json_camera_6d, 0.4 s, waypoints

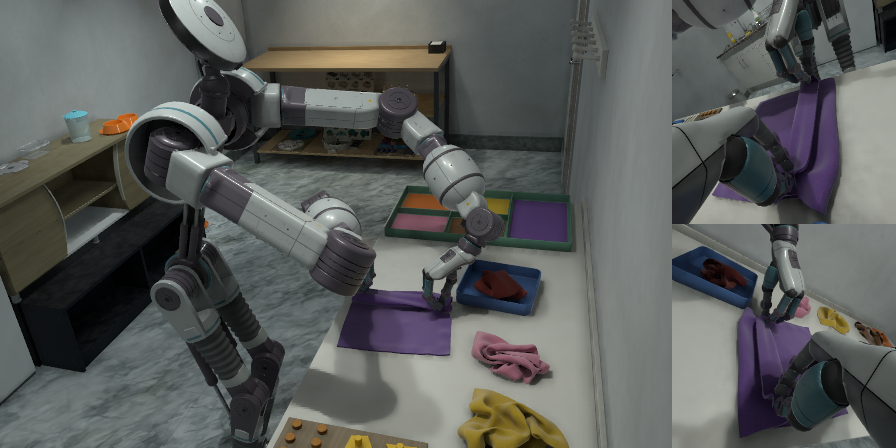R 69 175 1768, 9 89 44, 71 25 -66, 0, tips 22 51 151, 30 73 155, 5 69 153. L 290 213 1708, 5 90 44, 95 -18 27, 0, tips 22 -51 152, 31 -72 155, 5 -69 154. Base. Camera 1024, -7 -89 -45
{"right": {"position": [0.069, 0.175, 1.768], "rotation": [0.700, -0.371, 0.610, 0.708, 0.255, -0.658], "gripper": 0.000, "thumb": [0.022, 0.051, 0.151], "index": [0.030, 0.073, 0.155], "middle": [0.005, 0.069, 0.153]}, "left": {"position": [0.290, 0.213, 1.708], "rotation": [-0.320, -0.407, 0.856, 0.946, -0.180, 0.268], "gripper": 0.000, "thumb": [0.022, -0.051, 0.152], "index": [0.031, -0.072, 0.155], "middle": [0.005, -0.069, 0.154]}, "base": [0.000, 0.000, 0.000]}

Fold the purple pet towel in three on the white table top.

{"right": {"position": [0.068, 0.176, 1.768], "rotation": [0.700, -0.370, 0.610, 0.708, 0.256, -0.658], "gripper": 0.000, "thumb": [0.025, 0.074, 0.141], "index": [0.029, 0.050, 0.146], "middle": [0.006, 0.061, 0.149]}, "left": {"position": [0.293, 0.190, 1.705], "rotation": [-0.319, -0.407, 0.856, 0.947, -0.180, 0.268], "gripper": 0.000, "thumb": [0.025, -0.076, 0.140], "index": [0.029, -0.050, 0.146], "middle": [0.007, -0.060, 0.150]}, "base": [0.000, 0.000, 0.000]}
